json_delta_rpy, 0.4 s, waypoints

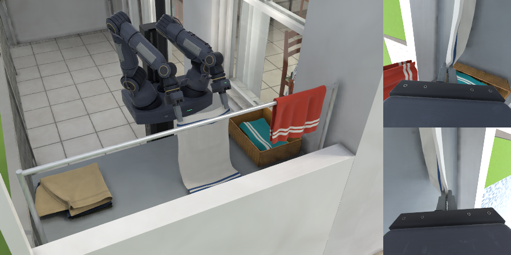R 493 -135 1117, 56 0 -83, 83 1 56, 3. L 493 98 1117, 57 0 -82, -82 -1 -57, 3. Base. Camera 1794 -693 2143, -72 34 -60, 43 90 0

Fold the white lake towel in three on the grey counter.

{"right": {"position": {"x": -34.0, "y": -0.1, "z": -32.8}, "rotation": {"roll": 0.0, "pitch": 0.5, "yaw": 0.0}, "grip": 0.01}, "left": {"position": {"x": -34.3, "y": -0.4, "z": -32.5}, "rotation": {"roll": -0.1, "pitch": 4.2, "yaw": 0.0}, "grip": 0.01}, "base": {"forward": 0.2, "left": 0.3, "turn_left": 0.0}}
